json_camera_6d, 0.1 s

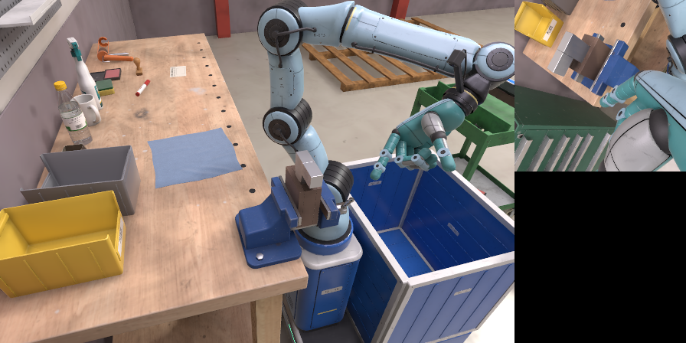R 293 -3 642, -32 84 -43, -63 15 76, 76, tips 18 -13 147, 25 124 148, 7 37 96, -10 31 100, -22 36 104. Camera 639, -2 -78 -63
{"arm": {"position": [0.293, -0.003, 0.642], "rotation": [-0.705, -0.520, -0.483, -0.632, 0.149, 0.761], "gripper": 0.076, "thumb": [0.018, -0.013, 0.147], "index": [0.025, 0.124, 0.148], "middle": [0.007, 0.037, 0.096], "ring": [-0.010, 0.031, 0.100], "little": [-0.022, 0.036, 0.104]}}

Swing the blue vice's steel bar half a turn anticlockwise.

{"arm": {"position": [0.301, 0.016, 0.704], "rotation": [-0.696, -0.510, -0.505, -0.594, 0.015, 0.804], "gripper": 0.076, "thumb": [0.018, -0.013, 0.147], "index": [0.025, 0.124, 0.148], "middle": [0.007, 0.039, 0.092], "ring": [-0.011, 0.032, 0.096], "little": [-0.019, 0.035, 0.100]}}
